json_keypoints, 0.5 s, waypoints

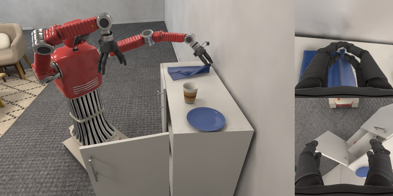R 544 -7 1069, 0 0 -100, 0 100 0, 126, tips 18 -74 147, 18 74 147, -18 74 147, -18 -74 147. L 725 726 883, 64 21 -74, 62 -70 34, 0, tips 18 2 147, 18 -7 148, -18 -13 147, -18 5 148. Camera 1391 -543 1494, -62 57 -55, 70 71 -6
{"right": {"points": [544.3, -7.2, 1188.7, 544.0, -80.2, 1068.7, 544.0, 65.9, 1068.8], "thumb": [18.4, -73.8, 146.7], "index": [18.4, 73.6, 146.7], "middle": [-18.4, 73.6, 146.7], "ring": [-18.4, -73.6, 146.7]}, "left": {"points": [647.5, 701.1, 971.8, 730.9, 719.2, 886.8, 718.4, 733.2, 879.9], "thumb": [18.5, 2.0, 147.1], "index": [18.4, -6.8, 148.3], "middle": [-18.4, -12.5, 147.0], "ring": [-18.4, 4.9, 148.0]}}

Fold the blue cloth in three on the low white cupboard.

{"right": {"points": [544.0, -6.9, 1188.6, 543.9, -80.0, 1068.6, 543.9, 66.1, 1068.6]}, "left": {"points": [583.3, 764.1, 933.6, 683.3, 763.8, 866.5, 672.9, 775.2, 853.9], "thumb": [18.5, -33.0, 120.1], "index": [18.4, 42.9, 103.7], "middle": [-18.4, 36.7, 107.7], "ring": [-18.4, -44.2, 103.4]}}
